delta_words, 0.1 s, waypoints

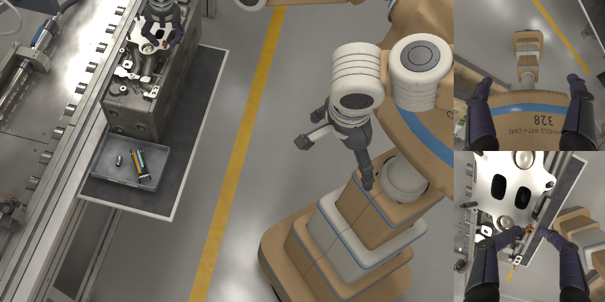R -151 1004 865, -5 100 2, 100 5 8, 27, tips 0 -22 146, 0 21 147. L 209 700 372, 16 98 9, -50 0 86, 126, tips 0 75 146, 0 -74 147. Camera 2117, 2 88 47, 100 -2 0

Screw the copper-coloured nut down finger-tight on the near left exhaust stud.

R right 0 tipaway 0 close 11t500505500i500494500 L right 0 tipaway 0
